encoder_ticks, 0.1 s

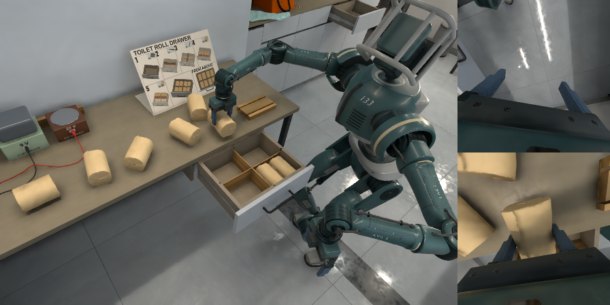R joints 91 27 -95 66 -87 86 102, 581 -182 875, 0 1 -100, -90 -44 0, 68. L joints 13 82 -9 107 83 -96 19, 370 459 874, 0 0 -100, 0 100 0, 110. Torso joints 321. Base. Camera 742 817 1727, -14 -68 -72, -99 13 7
3087,2359,968,2799,1058,3030,3210,68,2198,2977,1941,3268,2996,955,2259,110,321,0,0,2048

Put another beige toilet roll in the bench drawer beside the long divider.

3100,2333,975,2814,1064,3045,3251,67,2197,2977,1941,3268,2996,955,2259,110,321,0,0,2048
